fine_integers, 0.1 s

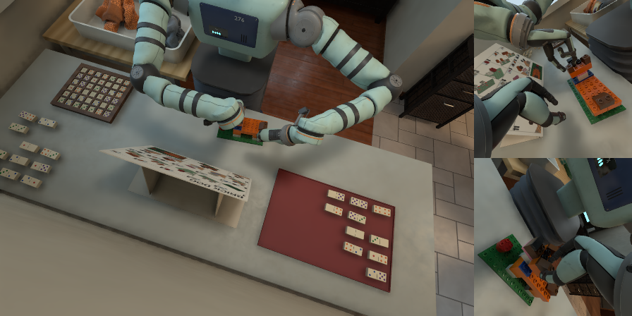R 320 113 874, -6 23 -97, -99 -14 3, 11, tips 13 22 105, 13 53 105, 6 38 52. L 373 223 877, -25 -7 -97, -29 96 0, 9, tips 13 -24 105, 13 -55 106, 5 -36 62. Base. Camera 777 199 1597, -39 -6 -92, -30 95 6
32029,11307,87421,-22563,19584,2995,1104,1341,2221,10467,1308,5340,10488,561,3830,5243,37287,22318,87707,4211,-28483,506,926,1305,-2360,10469,1312,-5465,10552,544,-3626,6213,0,0,0

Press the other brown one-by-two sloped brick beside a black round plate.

32060,11341,88075,-22561,19585,2994,1069,1320,2171,10466,1308,5440,10488,561,3730,5743,37285,22317,87697,4211,-28481,507,923,1312,-2363,10473,1305,-5377,10548,530,-3633,6193,2,-3,0
